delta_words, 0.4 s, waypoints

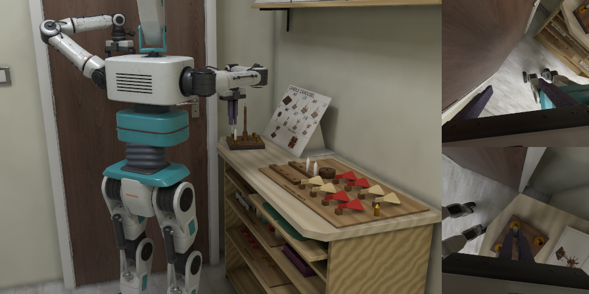R 55 537 2213, 0 100 0, 86 0 51, 12. L -472 294 2156, 0 100 0, 89 0 -46, 128. Base. Camera 1492, 0 29 96, 100 1 0

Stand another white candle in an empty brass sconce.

R right 1 down 5 near 1 tipaway 0 close 11 B500500500
